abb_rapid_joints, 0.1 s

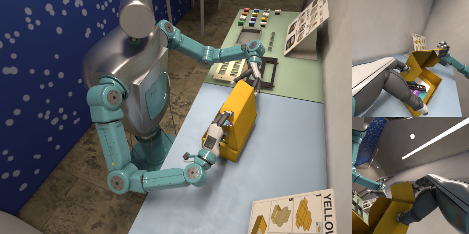R joints 30 36 -16 101 140 -52 -90, 508 -121 994, 33 89 -32, -2 34 94, 72, tips 15 3 124, 21 90 125, 4 90 125. L joints 49 29 -15 86 97 -87 11, 513 141 943, -51 -68 -53, -80 60 0, 96, tips 15 12 123, 21 -107 124, 4 -106 125. Torso joints 227. Base. Camera 577 -598 1590, -33 57 -75, 91 39 -11
T_ROB_R: MoveAbsJ [30.4,35.8,-16.0,100.5,140.4,-52.0,-89.7], vmax, fine, tool0;
T_ROB_R: g_MoveTo 72.0;
T_ROB_R: Set_thumb [14.9,3.2,124.2];
T_ROB_R: Set_index [20.7,90.1,125.5];
T_ROB_R: Set_middle [4.0,90.2,125.1];
T_ROB_L: MoveAbsJ [49.2,29.4,-15.1,86.3,96.5,-86.8,10.6], vmax, fine, tool0;
T_ROB_L: g_MoveTo 96.0;
T_ROB_L: Set_thumb [14.9,12.0,123.1];
T_ROB_L: Set_index [21.5,-106.5,123.9];
T_ROB_L: Set_middle [3.8,-106.2,125.4];
Set_torso [226.7];
Set_base [0.0,0.0,0.0];

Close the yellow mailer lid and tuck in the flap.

T_ROB_R: MoveAbsJ [28.6,34.9,-14.9,101.3,139.9,-53.5,-93.2], vmax, fine, tool0;
T_ROB_R: g_MoveTo 69.6;
T_ROB_R: Set_thumb [14.4,3.0,123.5];
T_ROB_R: Set_index [21.2,86.5,125.9];
T_ROB_R: Set_middle [4.0,90.5,125.0];
T_ROB_L: MoveAbsJ [48.1,29.7,-14.9,87.3,96.7,-86.8,10.6], vmax, fine, tool0;
T_ROB_L: Set_thumb [15.0,12.0,123.3];
T_ROB_L: Set_index [21.9,-108.7,123.0];
T_ROB_L: Set_middle [3.8,-106.4,125.4];
